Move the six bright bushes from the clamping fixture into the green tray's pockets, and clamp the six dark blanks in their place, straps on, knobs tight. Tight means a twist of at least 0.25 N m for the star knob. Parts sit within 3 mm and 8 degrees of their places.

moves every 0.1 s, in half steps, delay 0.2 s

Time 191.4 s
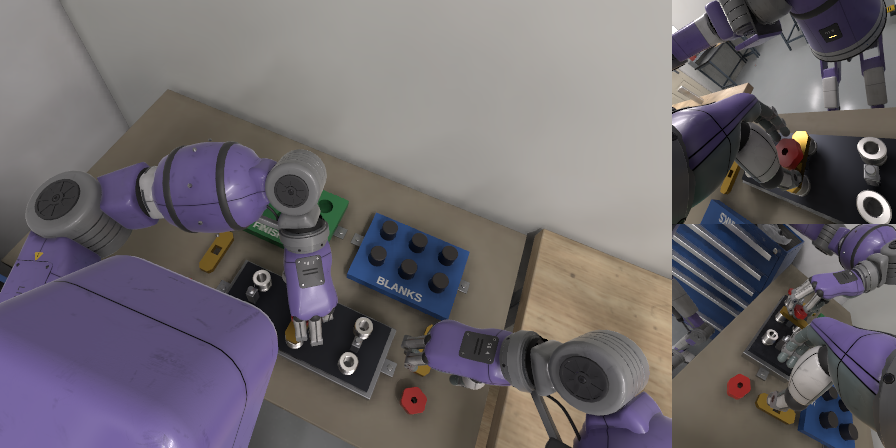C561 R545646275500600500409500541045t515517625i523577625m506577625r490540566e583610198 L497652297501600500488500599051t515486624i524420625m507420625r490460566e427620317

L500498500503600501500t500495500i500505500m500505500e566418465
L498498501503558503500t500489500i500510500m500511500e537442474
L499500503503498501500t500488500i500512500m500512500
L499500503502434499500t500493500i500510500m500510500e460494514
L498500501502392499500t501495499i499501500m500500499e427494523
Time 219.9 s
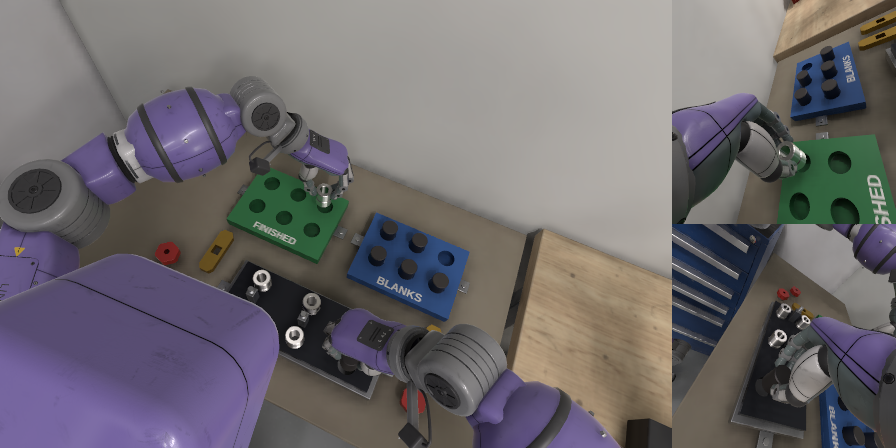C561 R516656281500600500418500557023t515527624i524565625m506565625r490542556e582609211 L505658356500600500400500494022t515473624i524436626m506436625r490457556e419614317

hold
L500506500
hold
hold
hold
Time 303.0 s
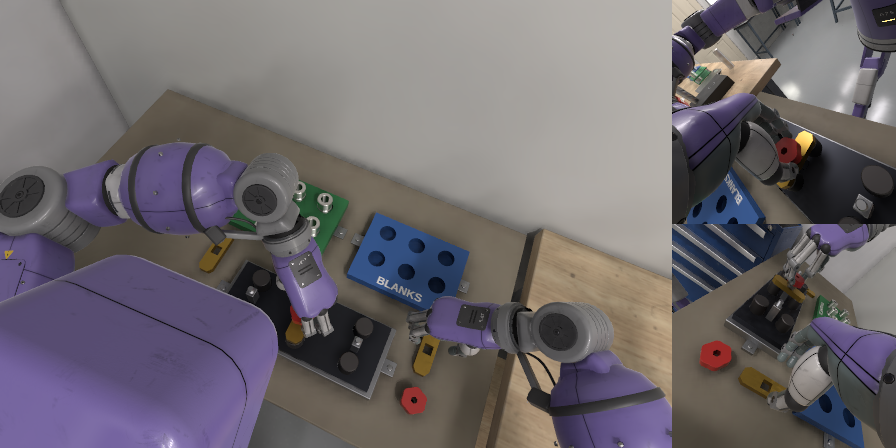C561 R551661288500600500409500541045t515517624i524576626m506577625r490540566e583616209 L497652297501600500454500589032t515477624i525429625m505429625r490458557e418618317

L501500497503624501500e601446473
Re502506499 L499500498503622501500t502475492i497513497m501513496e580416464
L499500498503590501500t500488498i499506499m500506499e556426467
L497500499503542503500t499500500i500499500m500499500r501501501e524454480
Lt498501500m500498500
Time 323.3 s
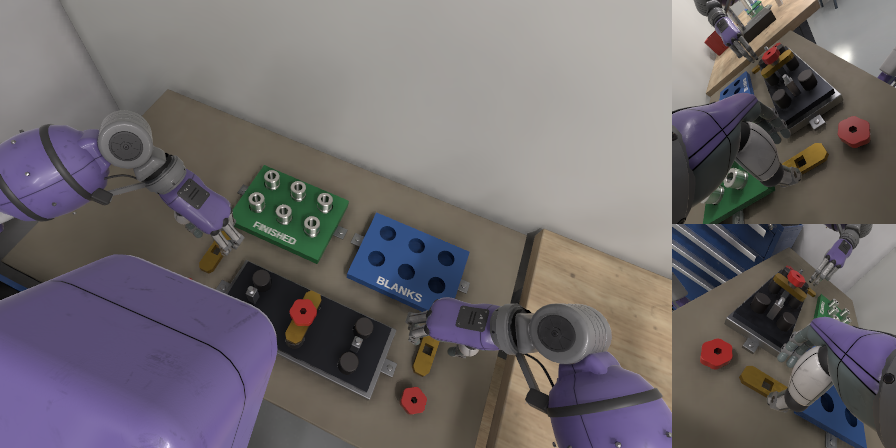C561 R552664288500600500409500541045t515517624i524576626m506577625r490540566e584617209 L455664331500600500409500542044t515483625i524424626m506423626r490459566e375623304

R500538500 L499538498500502500500
R499524498t500503500i500497500m500497500 L499526498t500497500i500504500m501503500
R500512500500502500500t500508500i500491500m500492500 L498512501500498500500t500491500i500509500m501509500
R500504500500504500500t500512500i500487500m500488500 L498504501500496500500t499488500i500513500m500512500
Rt500511500i500487500m500488500 L500500500t499488500i500513500m500513500
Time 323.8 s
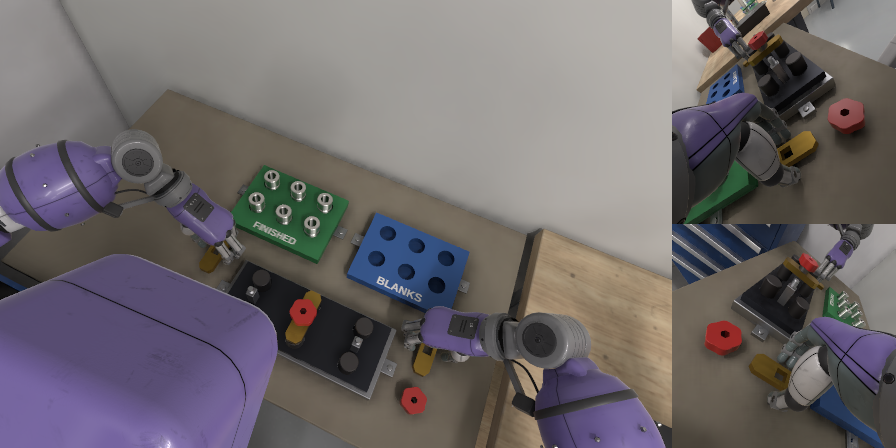C561 R552673288500600500408500540042t515518624i524575626m506575625r490540566e584621209 L455673331500600500410500543041t516481625i524426626m506425626r490459566e374627304

R500504500500502500500t500510500i500493500m500493500 Lt500495500i500501500m500506500
Rt500501499i499497499m500499499 Lt501496499i499503499m500501499
Rt500507498i499496498m500498498r500500499 Lt501490497i499505498m499503498r500500498
Rt501512496i499493497m499495497r500500497 Lt502484495i499508497m499506496r500500497
Rt501515496i499492498m499494498 Li499508497m500507497
R502488499m500494498r500500497 L501486502t502484495i499509497m500508497r500500497
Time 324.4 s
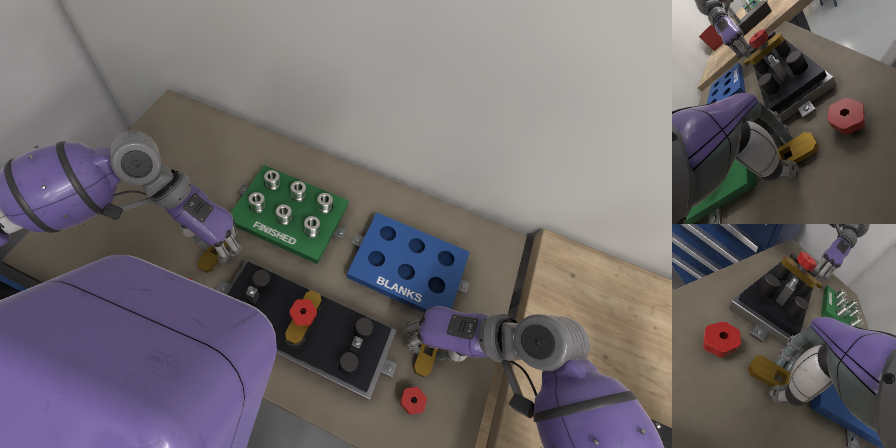C561 R551673288499600500409500542025t515526624i524565626m507566625r490540565e584621209 L455673331500600500409500542024t515474625i524435626m506434626r490459565e374627304

R502462499r500500497 L500460500t501484496i499509498r500500497
R502428499i499492498 L500428500e501472502
R502402499r500500497e494464502 L500404500r500499497e503462503
R489404500e496464506 L507406491500498500500
R470426501r500501497e496470510 L520426475
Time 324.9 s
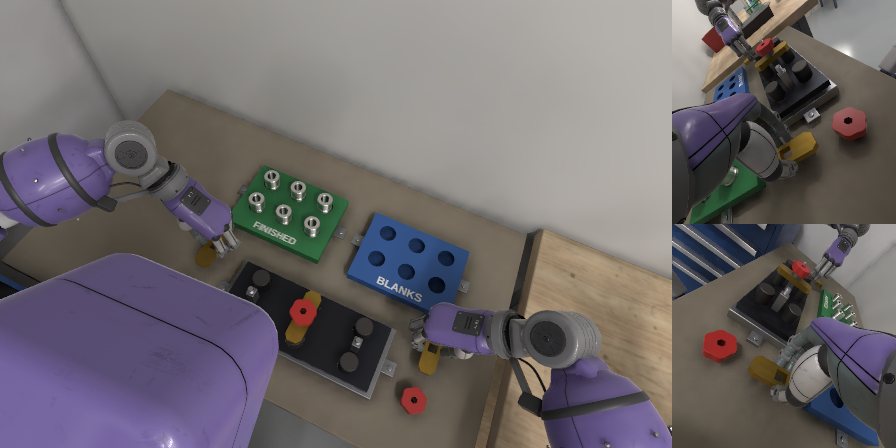C561 R552666288500600500409500542023t515527624i524565626m507565625r490540561e584619208 L455665332500600500409500542023t515473625i524435626m506435625r490459561e374624304

R442454500500498500500 L539452452t502484496r500499497
R412478501 L559476431
R394490499t502514497r500501499 L569490419
R393494497e492484529 L570492416
R411502497e491482527 L560500429
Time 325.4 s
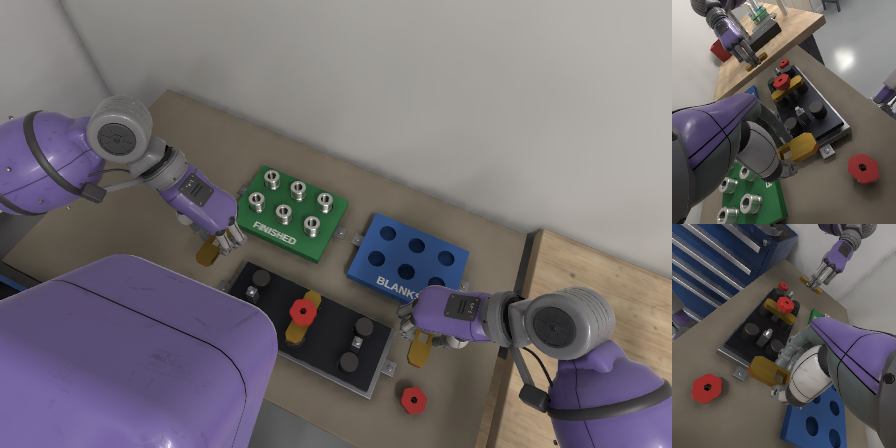C561 R540649288500600500409500541023t515526624i524564626m507565625r490541557e583612211 L463649322500600500409500541023t515473625i524436626m506435625r490458556e377618306

R438516497 L539514452
R465518499 L522518474
R487510501 L509512490
hold
R500500500
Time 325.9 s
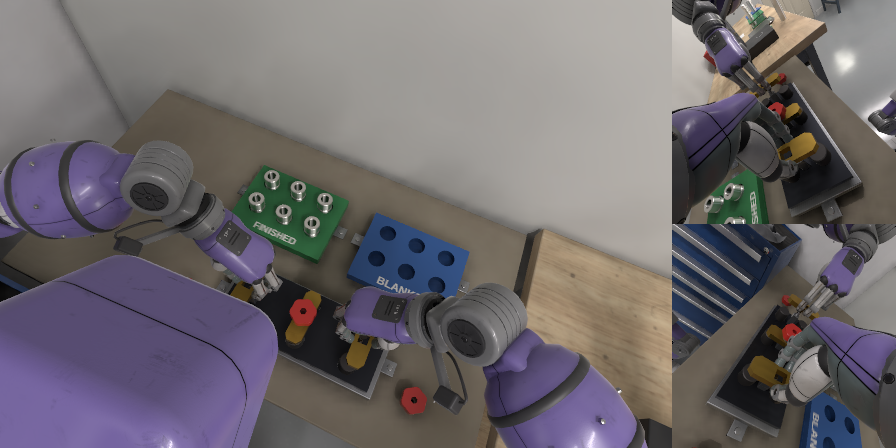C561 R520651287500600500409500541023t515527624i524565626m507565625r490542556e581610218 L476650306500600500409500541023t515473625i524436626m506435625r490458556e384618310

hold
L500500500e495492498
R498502501 L499504498
R496508501 L499510498
R498516501 L497518499
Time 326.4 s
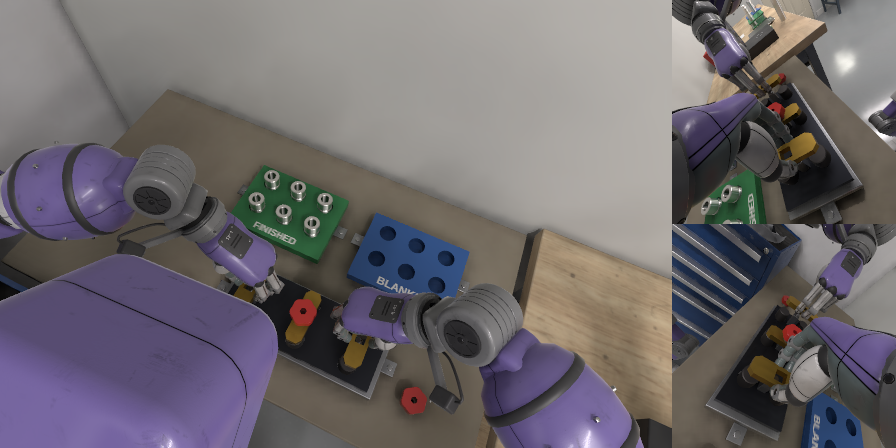C561 R520652288499600500409499541023t515527624i524565626m507565625r490542556e581610218 L476651306500600500409500541023t515473625i524436626m506435625r490458556e384617309

R500518500t503514496r500501499 L498520501
R500516500 L500516500
R497512499 L499512498
R497508499 L497510499
R499504498 L498506501
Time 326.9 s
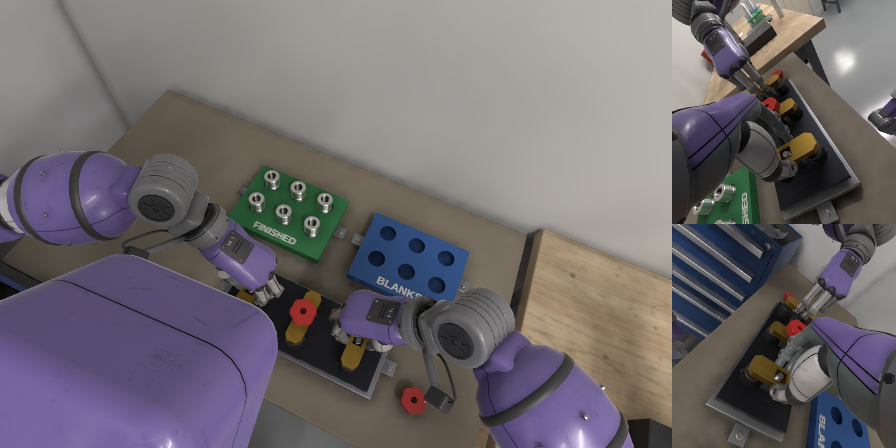C561 R519656288499600500409499541023t516527624i524565626m507565625r490543555e581611218 L476656306500600500409500541023t515473625i524436626m506435625r490458556e383619309

R500502500
hold
hold
hold
R500500500 L500502500
R500504500t501511497i499494498m499495498 L500506500t502487497i499507498m500505498r500499500
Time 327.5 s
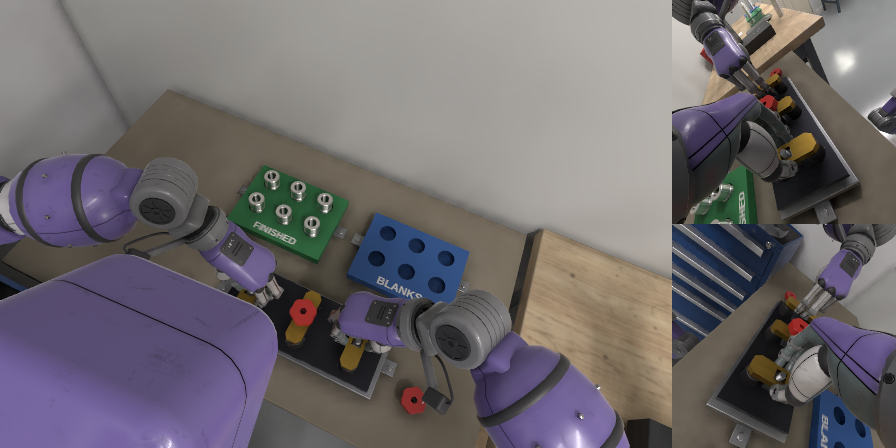C561 R519657288499600500409499541023t516527624i524565626m507565625r490543555e581612218 L476657306500600500409500541023t515473625i524436626m506435625r490458556e383620309

R500508500499498498500t500504499i500498499m500498499 L500508500500498500500t501496499i500502499m500502499r500499500
R499506498499496498500t500499500i500501500m500501500 L499506498500496500500t500501500i500499500m500499500r500501500
R499502498500496500500t500499500i500501500m500502500 L499502498500496500500t500501500i500499500m500499500r500501500
R500498500t500499500i500502500m500502500 L498498501t500502500i500498500m500498500
R502474499t500498500i500503500m500503500 L499474503t500502500i500497500m500498500
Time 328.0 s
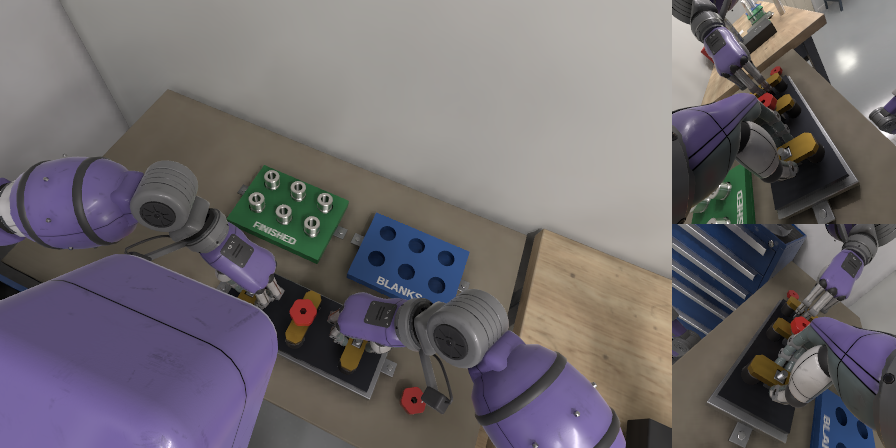C561 R519658288500600500408500540026t516525624i524566626m507566625r490543555e581612219 L476658306500600500408500540026t515475625i524434626m507434625r490458556e383620309

R505452496t500498500 L493452503t500502500m500498500
R521452483t500492500i500509500m500508500r500498504 L473452502t500506500i500492500m500493500r500501504
R542470464t500488500i500513500m500512500r500499505e509494451 L448472505t500511500i499488500m500488500r500501505
R561494448500502500500t500491500r500499506e513510426 L423496511500502500500i499489500m500489500r500500506
R574516436r500499506e513524409 L401516516r500501506
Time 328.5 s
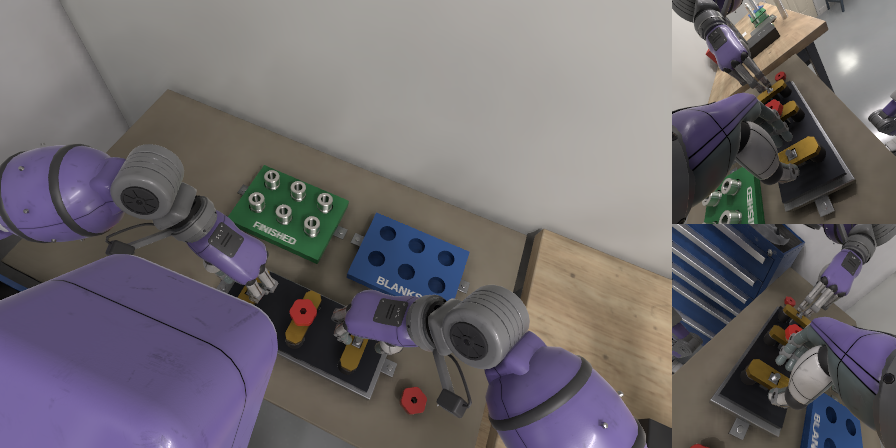C561 R522650285500600500408500539039t516520624i524573626m507573625r490542558e581611217 L472650307500600500408500539037t515480625i524428626m507428625r490459558e381618308

R577528433r500499505e508530406 L397528517
R571534435i499500500e502530413 L403534517501502502500r500501503
R549544455e499524442 L432540512
R528550474497502499500 L463546504499502503500
R512534491r500500501 L487532501
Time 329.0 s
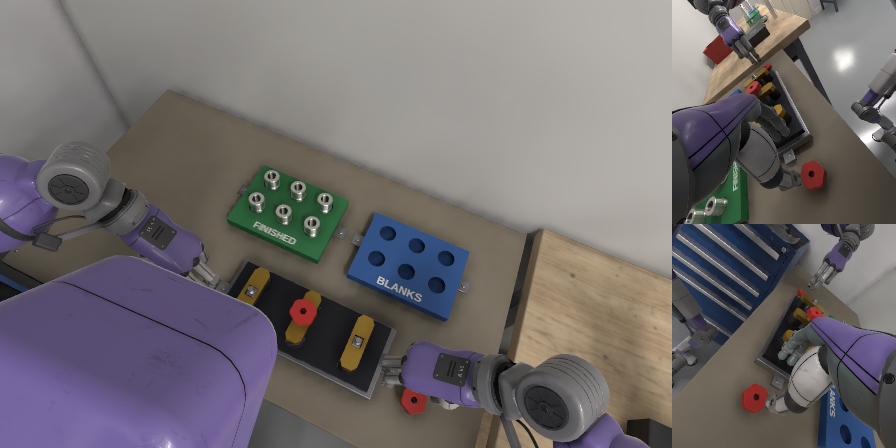C561 R540655269500600501408499540054t515512624i524581626m507581625r490541565e584616194 L447656311501600501409500540054t515488625i523419626m507419625r490460565e362621294

hold
L498502501500500500500
L500500500
R500504500 L500504500
R501524502500498500500 L500522500500502500500
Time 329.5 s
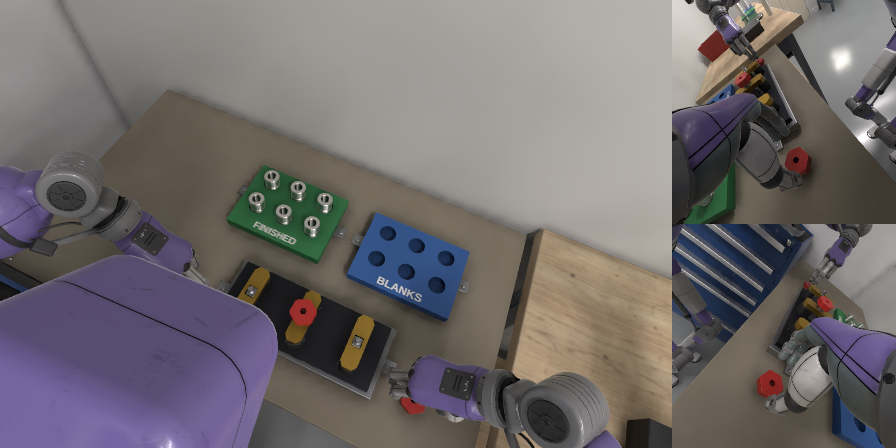C561 R543661267500600500409500541054t515512624i523581626m507581625r490541566e584619189 L444661311500600500409500541054t515488625i523419626m507419625r490460566e359622291

R501546502500496500500 L498542501500504500500
R501546502500496500500 L498544501500504500500
R500532500t500503500i500497499m500497500 L500534500t500497500i500503500m500503500
R500518500500502500500t500509500i500492499m500492500 L500520500500498500500t500491500i500508500m500509500
R500506500500504500500t499512500i500488500m500488500 L500506500500496500500t500488500i500512500m500512500
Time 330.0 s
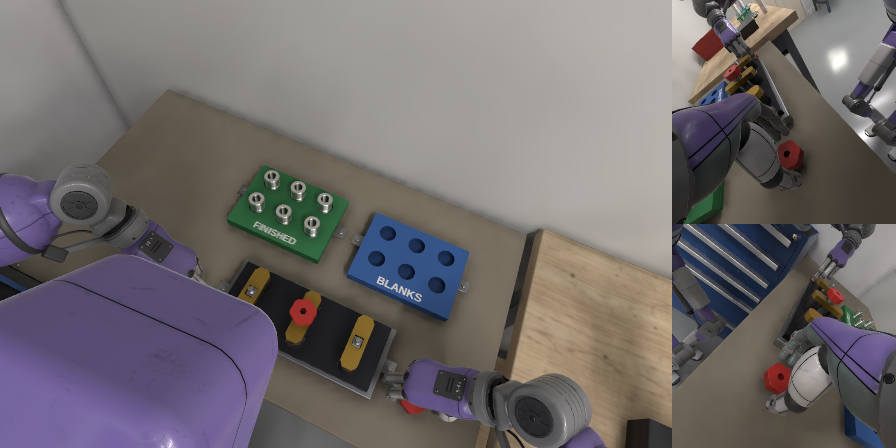C561 R543669267500600499408500539053t515513624i523581626m507581625r490541566e584620190 L444669311500600500410500543054t515488625i523419626m507419625r490460566e359624290

Rt499511500i500489500m500488500 Lt500489500i500513500m500513500
Rt499500500i500499500m499500500 Lt500494500i500506500m500502500
Rt501505499m499500499r500500499 Lt501496499i500501499m499502499
Rt502511497i500499499m500497498r500500497 Lt501489498i499502499m499504498r500500498
R500496500t502513497i499496499m500494498 L500498500500498500500t502485496i499506498m499507497r500500497
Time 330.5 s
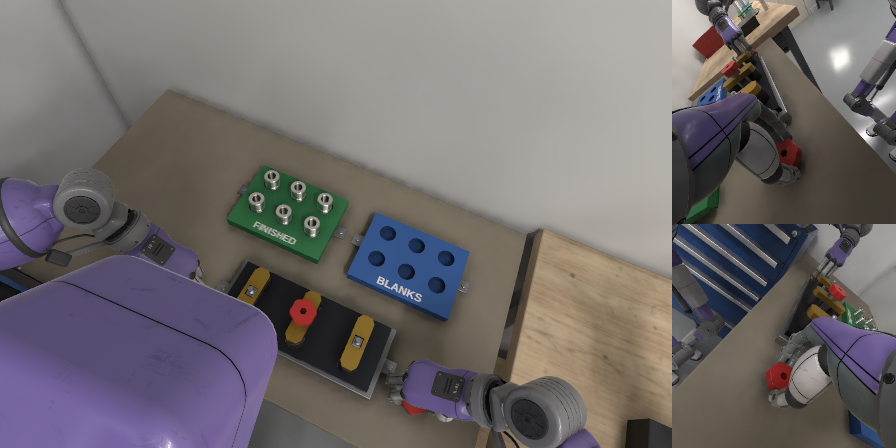C561 R543671267500600499408500540037t515520625i524572625m506572626r490541566e584621190 L444670311500600500409500542036t514480625i524431626m507429626r490460566e359625290

R500478500t501511498i499495499r500500497 L502480499t501485496i499507498m500508497
R500454500502494499500t500512498i499492499m500491498r500500497 L502458499500492500500t501484496i499509498m500510497r500500497
R501432502502466499500 L502432499500462500500m500509498r500500497
R501418502500434500500r500500497 L501416502500430500500
R497418503498414501500 L504418500500410500500r500499497
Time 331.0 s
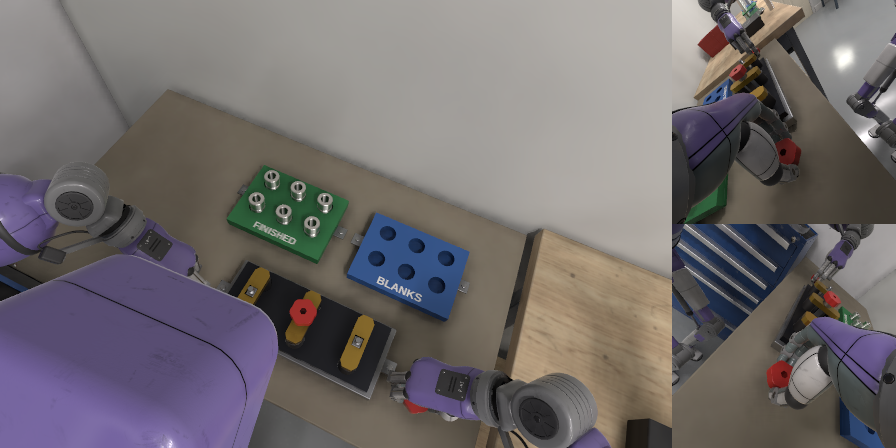C561 R543664267500600500407500536034t516522624i523571625m506572625r490541561e584620190 L444664311500600500407500536034t515479624i524430625m506429625r490460562e359624290

R492430507498408501500t500514497i499495499m500493498r500501497e492458598 L512432497500404500500
R479450517500410500500e484458605 L529454493500404500500e509482507
R464474529500418500500e477472610 L548478492499410498500m500509497r500499498e535476540
R455490537497420499500r500501498e468482614 L561490491499414498500
R449494544499418498500e456488621 L569494490499414498500
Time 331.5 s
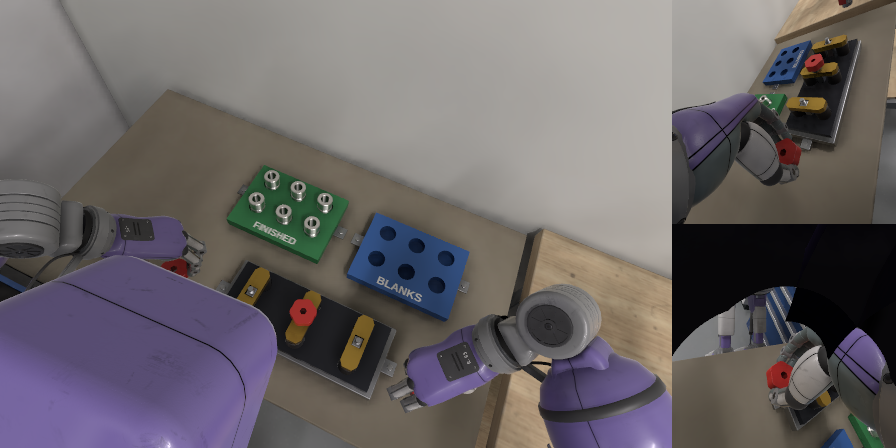C561 R540647270500600501408500461034t515522624i523571625m507571625r490542558e583612212 L449647310499600500410499455033t515478624i524431625m506429626r490459558e355619286

R442496549500416500500e444488619 L575494489500410500500r500499499
R439498552500412500500e428476617 L578494490500404500500
R441500552500408500500e415450600 L581496487500400500500e690420566
R452504543502422499500e423444572 L568504488502414499500e662412528
R470514527502448499500e449466544 L544516491503440501500e609436504
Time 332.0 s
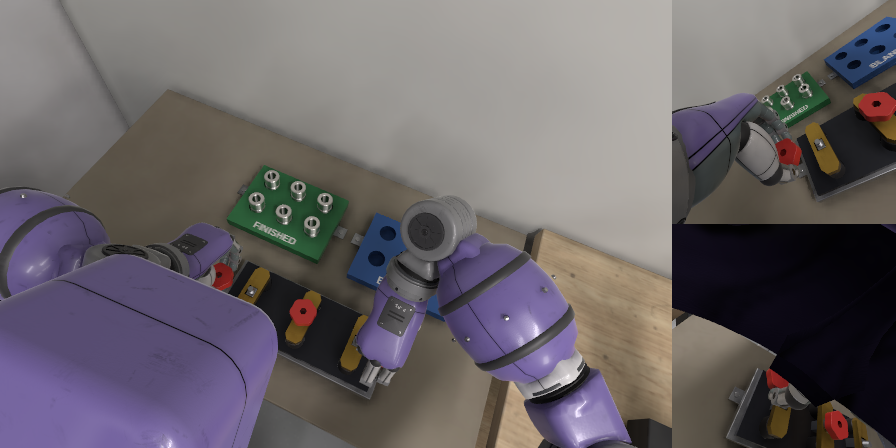C561 R525646282499600499463499407034t515522624i523571625m507571625r490543556e569607243 L468646308500600499472499404033t515479624i524431625m506429626r490457556e385608308

R485516512502474499500e476492520 L519518494500470500500e553472498
Re490498508 L507510497500488500500e521486498
R498502501 L502502499e504498500
R500500500 Le501504502
hold
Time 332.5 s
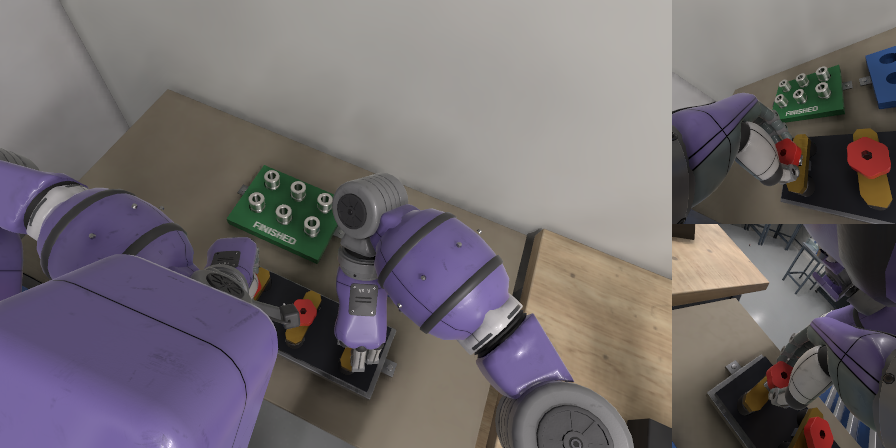C561 R519648287500600500496500400034t515522624i523571625m507571625r490543556e557600254 L476648306500600501510501401033t515479624i524431625m506429626r490457556e410594312

hold
hold
R500502500e497492499 L503502501
R500506500e499490496 L503506503
R499508498e497486497 L501510504
R499508498 L501510502
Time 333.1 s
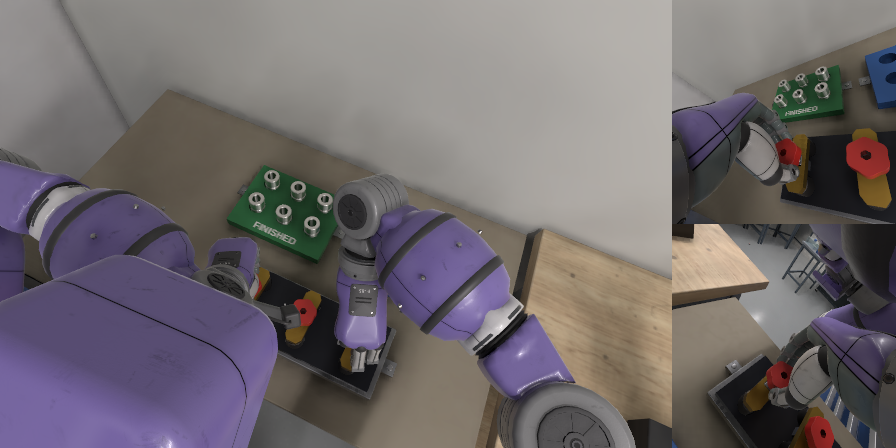C561 R519649287500600500496500400034t515522624i523571625m507571625r490543556e557599254 L476649306500600500510500400033t515479624i524431625m506429626r490457556e410595312

R500508500 L500508500t500485497
R500508500 L500506500
hold
hold
hold
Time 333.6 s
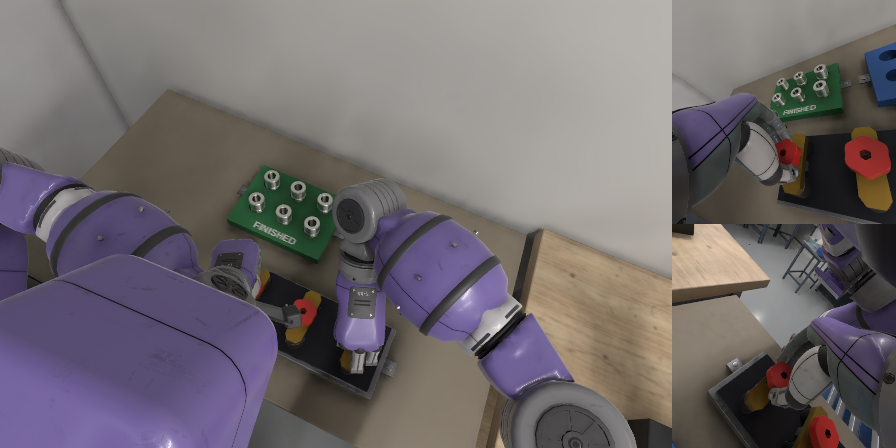C561 R519651287500600500496500400034t515522624i523571625m507571625r490543556e557598254 L476651307500600500510500400034t514479624i524431625m506429626r490457556e410596312

R500502500500502500500t501517496i500493498m499491497 L499502498500502500500t501481496i499509498m500510497
R500504500500512500500t502527492i499488497m499487495 L499504498500514500500t502471492i499514497m500515495
R499504498500554500500t503529491i499487497m499486495e520498479 L497506499498554501500t503469490i498515496m499516494
R499500498500596500500t503530491i498486497m500484495 L495506498498596501500
R500498500500614500500e552500441 L495506498498616501500e373546477
